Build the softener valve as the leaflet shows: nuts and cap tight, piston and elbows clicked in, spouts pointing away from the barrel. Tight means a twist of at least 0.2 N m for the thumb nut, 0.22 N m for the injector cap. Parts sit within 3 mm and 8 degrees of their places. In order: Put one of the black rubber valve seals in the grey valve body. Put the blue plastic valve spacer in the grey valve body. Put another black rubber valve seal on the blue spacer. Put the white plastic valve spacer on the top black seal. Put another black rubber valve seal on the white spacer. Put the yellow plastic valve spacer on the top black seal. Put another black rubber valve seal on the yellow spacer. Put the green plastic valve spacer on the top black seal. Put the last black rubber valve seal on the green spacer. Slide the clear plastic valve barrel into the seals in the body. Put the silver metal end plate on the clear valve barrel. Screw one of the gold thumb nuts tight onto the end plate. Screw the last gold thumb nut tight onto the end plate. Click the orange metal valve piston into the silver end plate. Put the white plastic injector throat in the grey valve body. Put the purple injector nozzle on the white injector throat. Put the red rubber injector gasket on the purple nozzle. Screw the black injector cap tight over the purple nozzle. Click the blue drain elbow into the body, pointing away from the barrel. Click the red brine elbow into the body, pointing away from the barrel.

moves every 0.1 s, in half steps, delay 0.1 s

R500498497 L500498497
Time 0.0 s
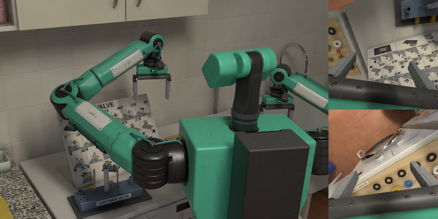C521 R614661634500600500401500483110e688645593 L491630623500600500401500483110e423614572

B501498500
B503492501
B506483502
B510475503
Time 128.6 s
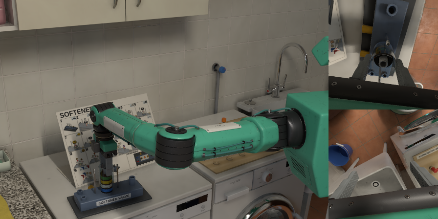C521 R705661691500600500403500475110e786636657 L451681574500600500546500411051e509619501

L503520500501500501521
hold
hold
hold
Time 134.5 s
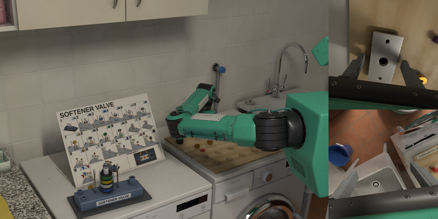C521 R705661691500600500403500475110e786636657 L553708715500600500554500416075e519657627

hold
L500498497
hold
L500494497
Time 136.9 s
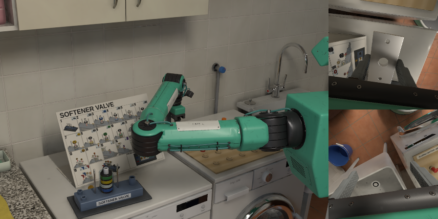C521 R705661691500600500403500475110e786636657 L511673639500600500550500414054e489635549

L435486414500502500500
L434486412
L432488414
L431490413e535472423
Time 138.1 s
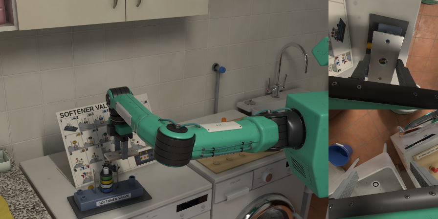C521 R705661691500600500403500475110e786636657 L462670582501600500547500412054e509618502

L446508456
L466506475500500503500
L485502489
hold
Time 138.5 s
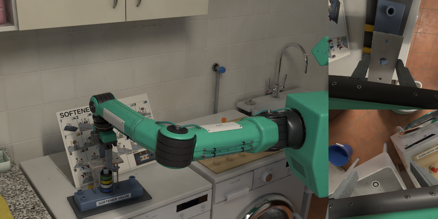C521 R705661691500600500403500475110e786636657 L451672574500600500547500412054e509618500

hold
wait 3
L504496498
L506496500
hold
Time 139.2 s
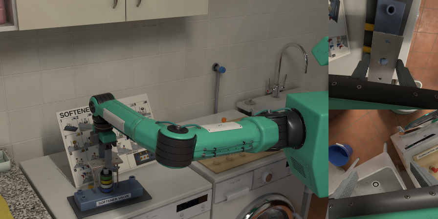C521 R705661691500600500403500475110e786636657 L451672574500600500547500412054e510618500

L503496500
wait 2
L503498497
L503502497500502500500
L501506499
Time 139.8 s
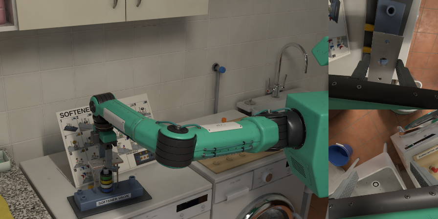C521 R705661691500600500403500475110e786636657 L451672574500600500547500412054e510618500

L503508500
L503508500
L501506499
L501506499
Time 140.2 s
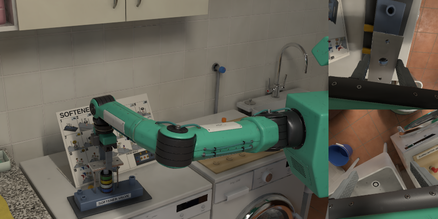C521 R705661691500600500403500475110e786636657 L451675574500600500546500411054e510618500

L503506497
L504506498
L501506499
L501508499
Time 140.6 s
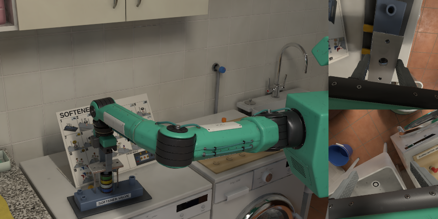C521 R705661691500600500403500475110e786636657 L451677574500600500546500411054e510618500

L501508499
L503506500
L503506500
L503506497
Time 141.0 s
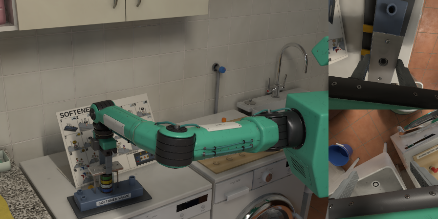C521 R705661691500600500403500475110e786636657 L451679574500600500546500411054e509618501

L503508497
L501506499
L501504499
hold
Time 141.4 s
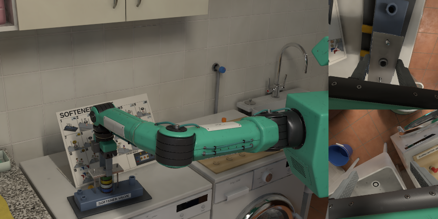C521 R705661691500600500403500475110e786636657 L451681574500600500546500411054e509618501

hold
hold
L503500500500500500514
L503500500500500500512
hold
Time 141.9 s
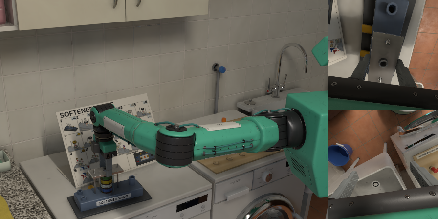C521 R705661691500600500403500475110e786636657 L451682574500600500546500411054e509618501

hold
L503490497
L503476497
L514460502500496500500e503500497
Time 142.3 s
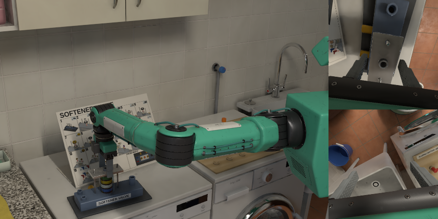C521 R705661691500600500403500475110e786636657 L451681574500600500546500411066e509618501

L534446510500488500500e505500494
L555448526500480500476e505496494
L571464546501472499500e497498503
L578482563501468499500e487502518
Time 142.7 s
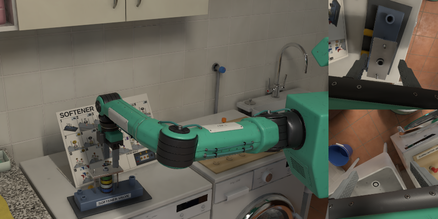C521 R705661691500600500403500475110e785637657 L458672577500600500553500415065e511618499

L577494573500468500500e480506525
L574500576500468500500e473510535
L571502576501468499500e469512542
L570508577500468497500e464516554
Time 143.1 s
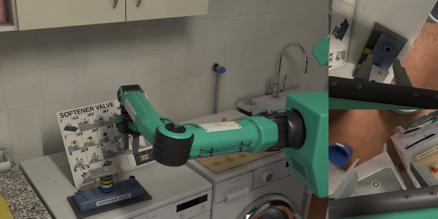C521 R705661691500600500403500475110e785636657 L474670593499600500572501431042e507619504

L567510578500468497500e462520563
L566514579500468500500e462526565
L566514579500468500500
L564516578500468500500
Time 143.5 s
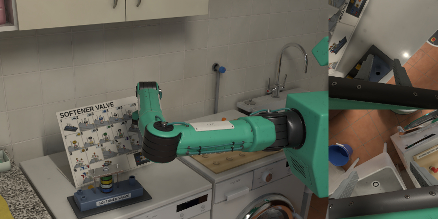C521 R705661691500600500403500475110e786636657 L489672610500600500587500450042e499623517

L563518579500468500500
L563520579501466499500
L563520579501466499500
L560522579501468501500
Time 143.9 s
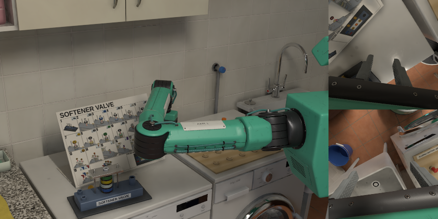C521 R705661691500600500403500475110e786636657 L503677628500600500596500473042e492630535

L562524581501468501500
L562526581500468500500
L560526579500468500500
L560528579501468499500
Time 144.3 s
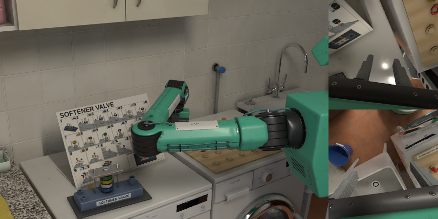C521 R705661691500600500403500475110e786636657 L516682646500600500600500498042e489639557

L560530577501468499500e513532599
L560532577500468500500e517528597
L559534578501468501500
L557536574501468501500
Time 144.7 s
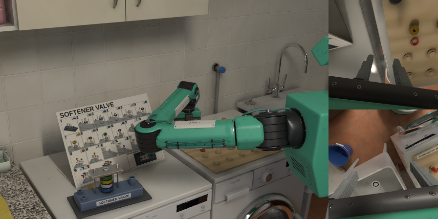C521 R705661691500600500403500475110e786636657 L529689663500600499598500522042e492647579

L554538568500470500500
L545532555501476499500
L530522535503484500500
L515512516501492501500
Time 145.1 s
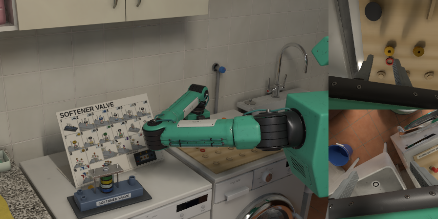C521 R705661691500600500403500475110e786636657 L541698678500600499590500543042e498654596

hold
hold
hold
L501498499
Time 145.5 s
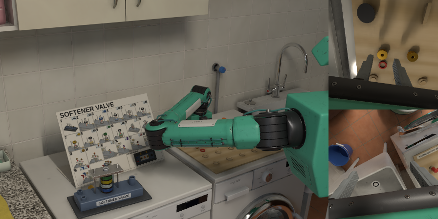C521 R705661691500600500403500475110e786636657 L543700681500600500589501546042e499655599

L501504499
L499514499
L497526497
L497538497
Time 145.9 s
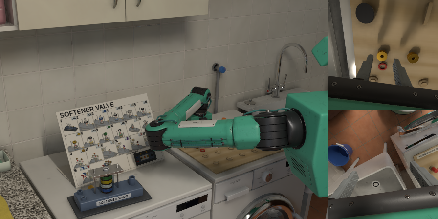C521 R705661691500600500403500475110e786636657 L543701681500600500589500546042e499655598

L499538499
L499524499
L500512497
hold
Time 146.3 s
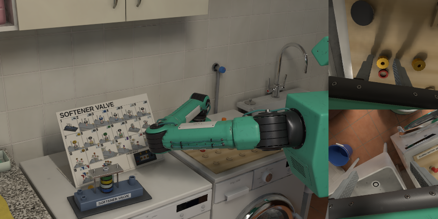C521 R705661691500600500403500475110e786636657 L542708681500600500589500546042e500658598

hold
L501498499501498499470
hold
L500498497500500500500
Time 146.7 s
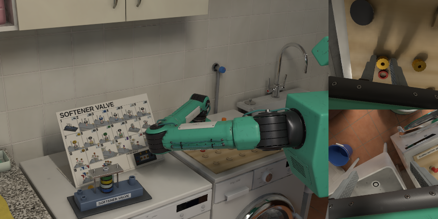C521 R705661691500600500403500475110e786636657 L542709681500600500588500547025e500658597

hold
L501494499
L503484494500498500500
L502472486500494500500
L498454463500484500500
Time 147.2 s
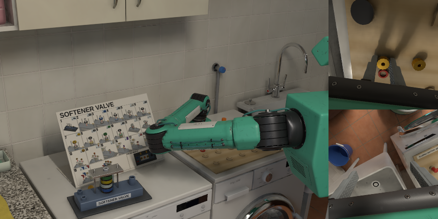C521 R705661691500600500403500475110e786636657 L543708680500600500588500547025e499658597

L493440439500474500500
L482436424500468500500
L472440418499466499500
L462446414499468499500
